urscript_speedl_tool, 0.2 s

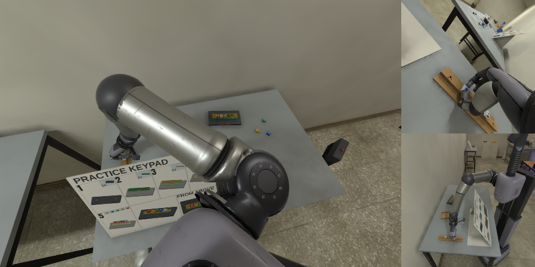R -344 660 258, 0 100 0, -97 0 -23, 5, tips 14 26 90, 15 50 91, 5 37 56, -8 35 51. Base. Head -50 60. Camera 677, 0 86 51, 100 0 0

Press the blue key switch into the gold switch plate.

speedl(in_tool([0.000, 0.000, -0.087, 0.00, 0.00, 0.00]), a=5)
rq_move(255)
set_thumb([0.000, 0.000, 0.000])
set_index([0.000, 0.000, 0.000])
set_middle([0.000, 0.000, 0.000])
set_ring([0.000, 0.000, 0.000])
set_base([0.000, 0.000, 0.00])
set_head([0.00, 0.00])
